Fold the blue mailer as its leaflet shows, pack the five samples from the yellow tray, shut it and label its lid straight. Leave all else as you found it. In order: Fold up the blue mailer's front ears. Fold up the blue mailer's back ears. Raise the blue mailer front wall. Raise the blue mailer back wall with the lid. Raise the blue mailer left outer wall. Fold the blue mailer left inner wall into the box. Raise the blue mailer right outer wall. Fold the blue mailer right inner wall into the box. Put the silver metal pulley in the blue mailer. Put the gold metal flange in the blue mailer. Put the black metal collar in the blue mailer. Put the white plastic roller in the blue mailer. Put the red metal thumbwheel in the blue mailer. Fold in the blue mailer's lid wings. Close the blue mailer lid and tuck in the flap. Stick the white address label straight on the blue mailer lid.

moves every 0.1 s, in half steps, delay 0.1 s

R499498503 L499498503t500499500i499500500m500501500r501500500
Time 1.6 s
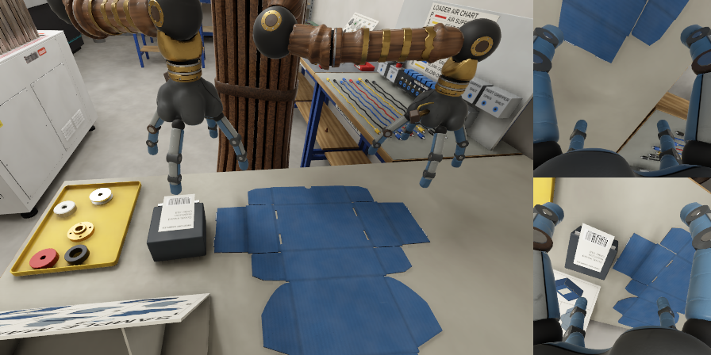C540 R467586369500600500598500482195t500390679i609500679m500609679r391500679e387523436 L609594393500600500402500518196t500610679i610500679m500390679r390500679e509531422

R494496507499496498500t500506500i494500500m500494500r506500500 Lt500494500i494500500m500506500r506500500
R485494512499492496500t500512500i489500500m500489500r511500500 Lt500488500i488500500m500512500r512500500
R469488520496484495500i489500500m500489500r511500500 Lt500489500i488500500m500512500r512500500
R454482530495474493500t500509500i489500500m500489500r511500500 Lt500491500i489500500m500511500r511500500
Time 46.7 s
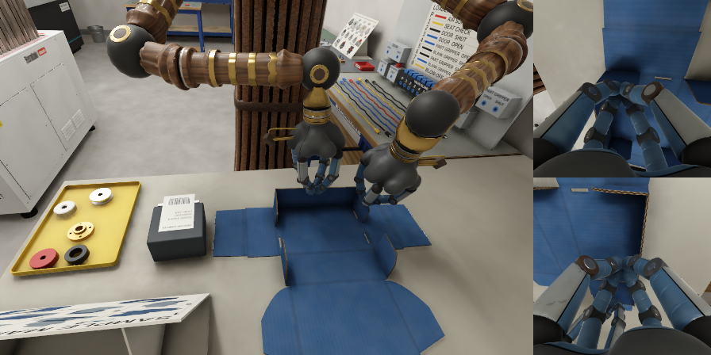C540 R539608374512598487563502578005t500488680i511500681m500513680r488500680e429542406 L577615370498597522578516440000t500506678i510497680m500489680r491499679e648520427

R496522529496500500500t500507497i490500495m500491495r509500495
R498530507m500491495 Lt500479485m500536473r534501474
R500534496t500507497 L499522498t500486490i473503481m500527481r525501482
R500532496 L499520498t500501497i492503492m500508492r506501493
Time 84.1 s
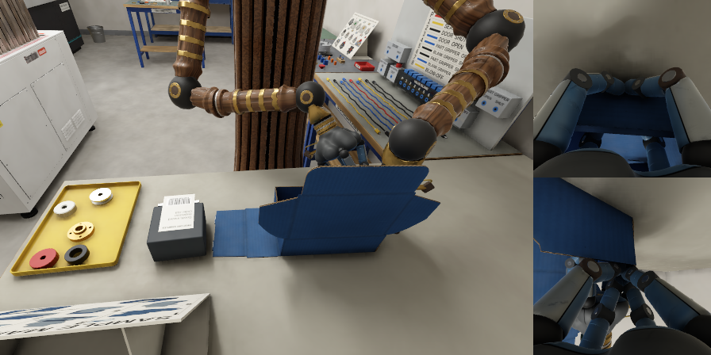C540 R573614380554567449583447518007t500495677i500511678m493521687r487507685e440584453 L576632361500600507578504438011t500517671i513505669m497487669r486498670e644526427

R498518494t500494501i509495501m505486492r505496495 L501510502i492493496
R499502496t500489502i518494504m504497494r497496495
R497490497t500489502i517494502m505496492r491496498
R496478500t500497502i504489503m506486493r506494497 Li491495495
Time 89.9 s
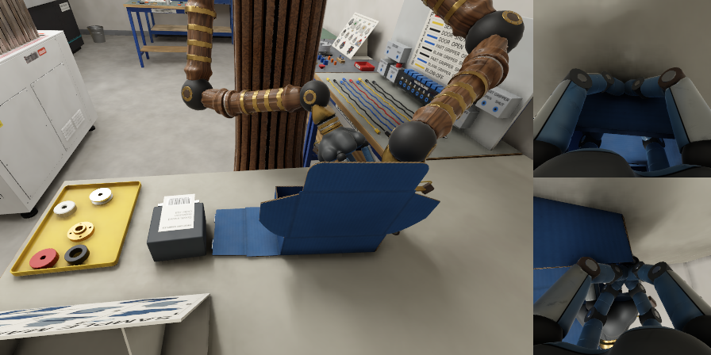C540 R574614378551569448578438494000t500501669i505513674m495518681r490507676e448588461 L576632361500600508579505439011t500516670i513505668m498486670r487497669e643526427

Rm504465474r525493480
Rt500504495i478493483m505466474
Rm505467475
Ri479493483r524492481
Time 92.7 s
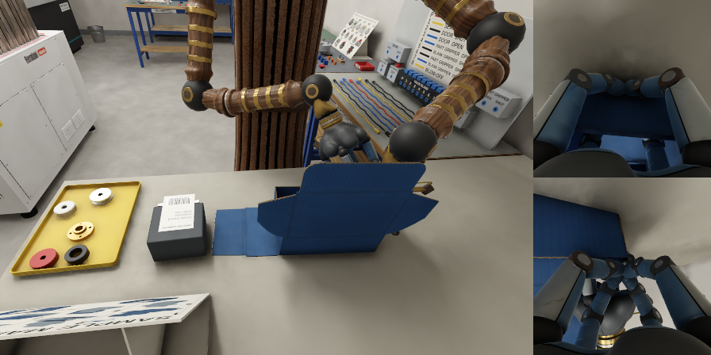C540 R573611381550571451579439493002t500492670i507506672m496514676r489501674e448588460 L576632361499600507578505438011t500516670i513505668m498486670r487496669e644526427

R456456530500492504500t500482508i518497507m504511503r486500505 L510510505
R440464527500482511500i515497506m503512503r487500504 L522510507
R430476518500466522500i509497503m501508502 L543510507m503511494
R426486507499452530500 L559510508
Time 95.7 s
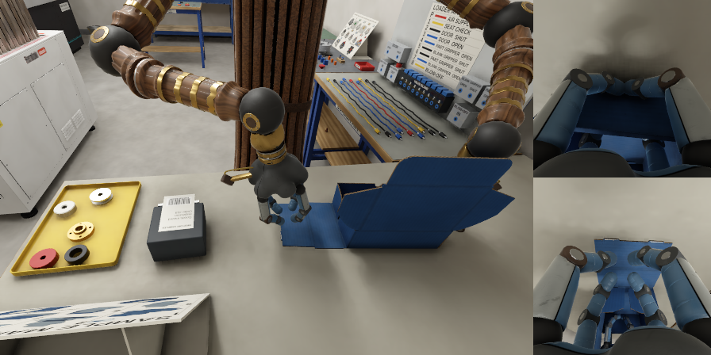C540 R521618358526597502561482577030t500475679i525500679m500525679r475500679e416544413 L620633366499600507578505437011t500516671i512505669m498486670r486496670e665522447

R488542524500506500500
R491546521500506500500
R496542512
R500532504 L508514503
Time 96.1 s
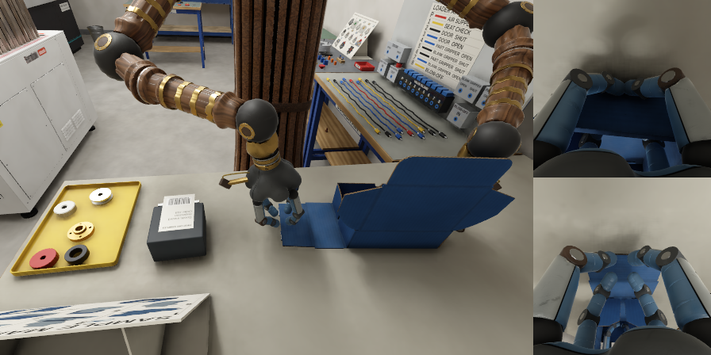C540 R519627362526597501564482575030t500475679i525500679m500525679r475500679e414549418 L620633366499600507578505437011t500516671i512505668m498486670r487496669e665522447

R507518502
R519508504
R523506504i501500501
R523500504t500497502
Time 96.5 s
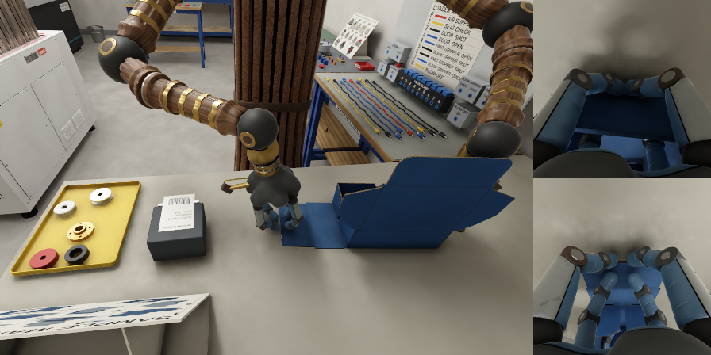C540 R520631362526597501565482574028t500478677i523500678m500525679r475500679e416551418 L620633366499600507578505437011t500516671i512505668m498486670r487496669e665522447

R521480505t500496502e510490486
R519458504t500497502i501502501e504482481
R525444503i500504500e509480479
R538444505i499505500e519482476
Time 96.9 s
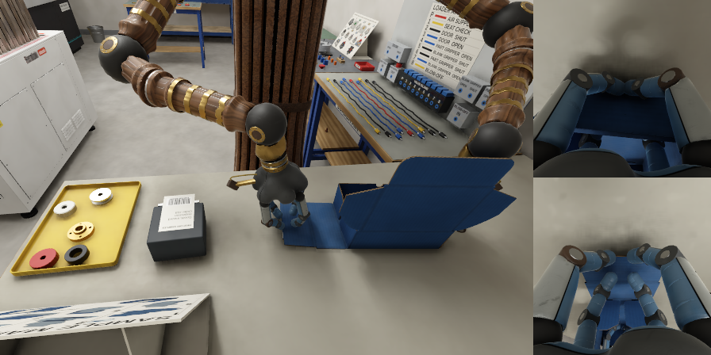C540 R523627363525597501565483574033t500473680i527497680m500525679r475500679e417549416 L621633365499600507578505438010t500516671i512506668m498486670r487496669e665522447

R556450507t500503499i497506499 Lm502510494
R567460507t500503498i498505499r499500500
R555474505501500497500t500503498i499500499
R529482502500500496500t500499499i502498500m500502500r498500500
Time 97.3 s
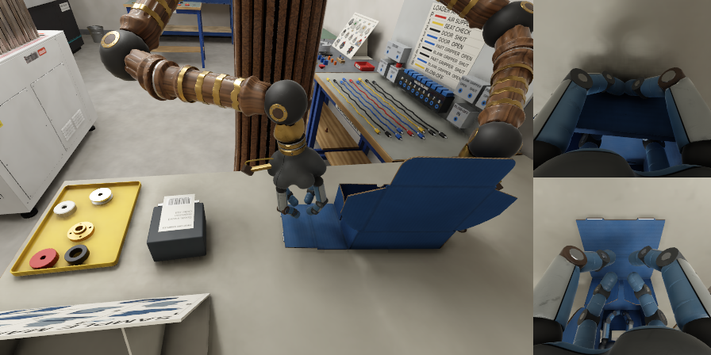C540 R534616363525597501565482574032t500474680i525502679m500525679r475500679e423545410 L621633366499600507578505438011t500517671i512506668m498487669r487497669e665522447

R483490500500500489500t500497500i503498500m500503500r497500500
R444496500501500487500t500498500
R426512498501500487500t500496500i505500500m500505500r495500500
R431530498499500487500t500498500i502500500m500503500r497500500e444520549
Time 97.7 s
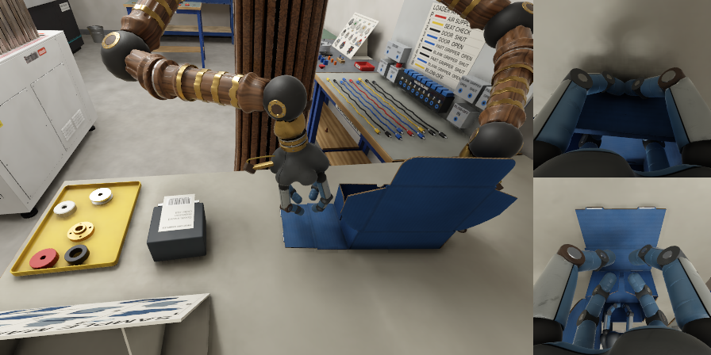C540 R532614363531595502564478574036t500472679i527500679m500527679r473500679e419547413 L621633366499600507578505438011t500517671i512506668m498487669r487497669e666522447

R451550499500500489500t500496500i504500500m500504500r496500500
R474560499501500491500t500498500i502500500
R507554502501500497500
R536540504500500504500t500501500i499500500m499500500r501500500
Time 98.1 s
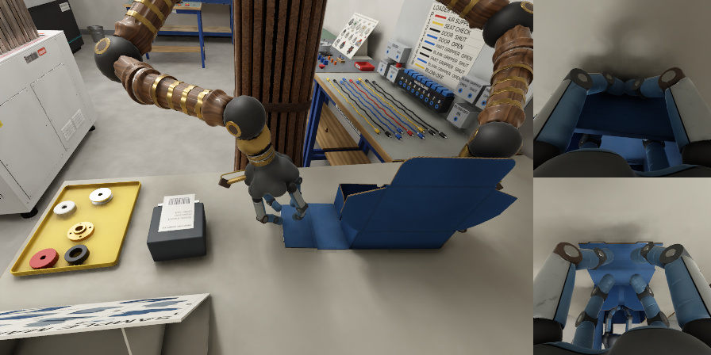C540 R522625363539592502562472574044t500468679i531500679m500532679r469500679e412554423 L621633366500600507578504438011t500517671i512506668m498487669r487497669e666522447

R557522504498500511500i499500500r501500500
R568504504497500516500t500501500i500500499r501500500
R569490506499500515500t500498501i501500500
R562474504499500513500t500495501i503500500m500502500r497500500
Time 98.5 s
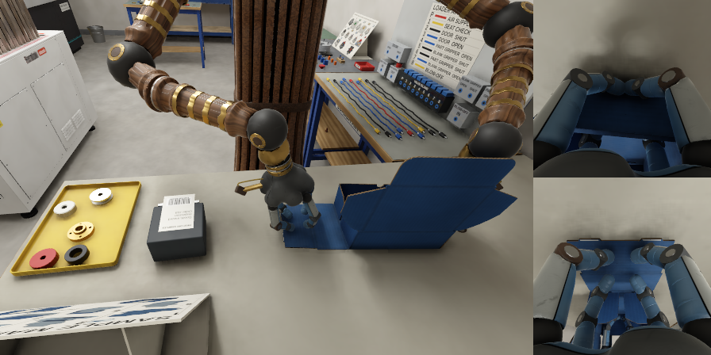C540 R532629363532595502563477574041t500470678i530500679m500531679r469500679e421553417 L621633366500600507578504438011t500517671i512506668m498487669r487497669e665522447

R548454503499500509500t500496500
R540442504500500504500e536466461
R543438505499500503500t500498500i504500500m500503500r496500500
R552442506t500498500i503500500m500503500
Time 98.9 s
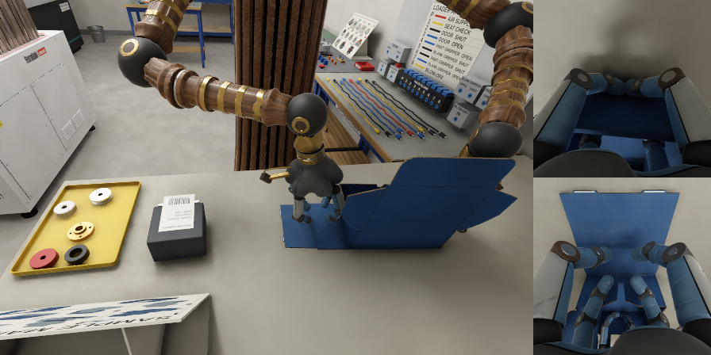C540 R544621364525597502565482574048t500466679i533500679m500533679r467500679e432547408 L621633366499600507578505438011t500517671i512506668m498487669r487497669e665522447

R560452507t500496500i505500500m500505500r495500500
R563460508501500497500t500498500i502500500m500503500r498500500
R541466506502500493500t500495500i505500500m500505500r495500500
R506470504499500487500t500498500i503500500m500503500r498500500
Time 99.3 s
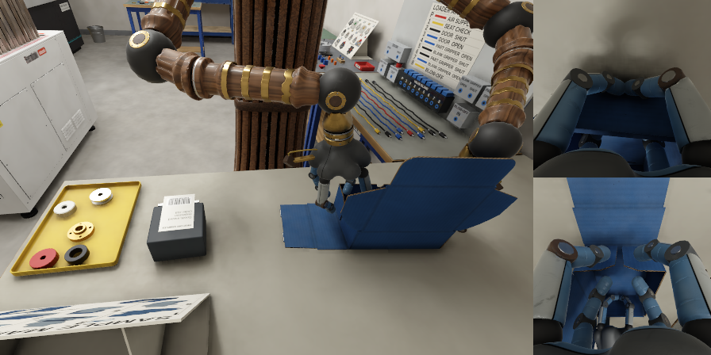C540 R557610365525597502565482574055t500463679i537500679m500537679r463500679e442543402 L621633366499600507578505438011t500517671i512506668m498487669r487497669e665522447

R457472499500500478500t500495500i506500500m500506500r494500500
R419474494500500472500t500498500i502500500m500502500r498500500e396530554
R402480494501500468500t500494500i505500500m500505500r495500500e386536571
R400486495502500467500t500498500i501500500m500501500r499500500
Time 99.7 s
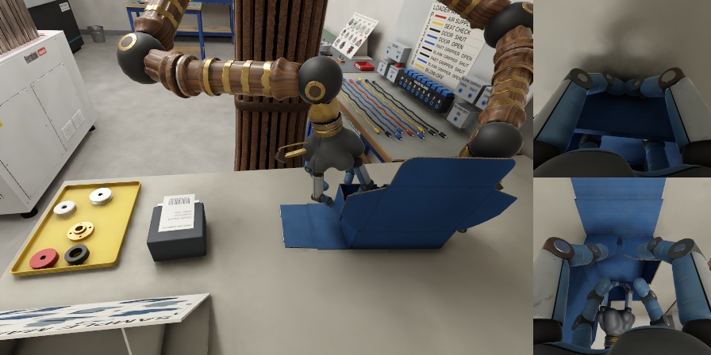C540 R550603365538592501562473574064t500458679i542500679m500542679r458500679e429546408 L621633366499600507578505438011t500517671i512506668m498487669r487497669e665522447

R403500492502500467500t500496500i505500500m500505500r495500500
R407512492502500467500
R426520496503500473500i503500500r497500500
R446522499502498482500t500499500
